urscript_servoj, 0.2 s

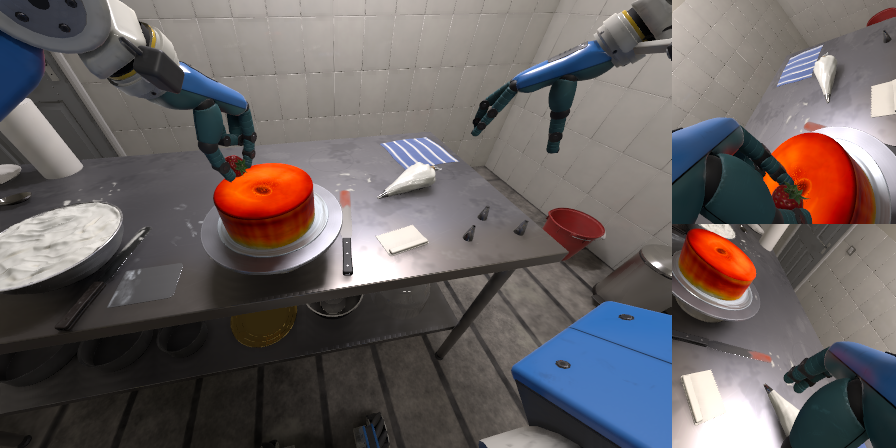R joints 53 108 -30 97 128 -76 -25, 477 -406 1123, 0 0 -100, 76 64 0, 96, tips 15 -12 123, 21 106 124, 4 106 125. L joints 82 56 -35 117 85 -94 43, 479 55 1120, 0 0 -100, -82 57 0, 12, tips 16 -28 124, 16 -66 125, 7 -45 63. Torso joints 505. Base. Camera 135 -22 1301, 72 -15 -68, -20 -98 0
servoj([0.9195, 1.8936, -0.5153, 1.6993, 2.2322, -1.3274, -0.4436]) # right
rq_move(0) # right
set_thumb([0.015, -0.012, 0.123]) # right
set_index([0.021, 0.106, 0.124]) # right
set_middle([0.004, 0.106, 0.125]) # right
servoj([1.4353, 0.9751, -0.6067, 2.0448, 1.4905, -1.6407, 0.7478]) # left
rq_move(223) # left
set_thumb([0.016, -0.028, 0.124]) # left
set_index([0.016, -0.066, 0.125]) # left
set_middle([0.007, -0.045, 0.063]) # left
set_torso([0.505])
set_base([0.000, 0.000, 0.0000])

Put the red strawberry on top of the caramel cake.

servoj([0.9228, 1.8911, -0.5130, 1.7033, 2.2275, -1.3292, -0.4362]) # right
servoj([1.4310, 0.9800, -0.6026, 2.0470, 1.4929, -1.6390, 0.7453]) # left
rq_move(255) # left
set_thumb([0.017, -0.037, 0.122]) # left
set_index([0.016, -0.056, 0.122]) # left
set_base([0.001, -0.014, 0.0015])
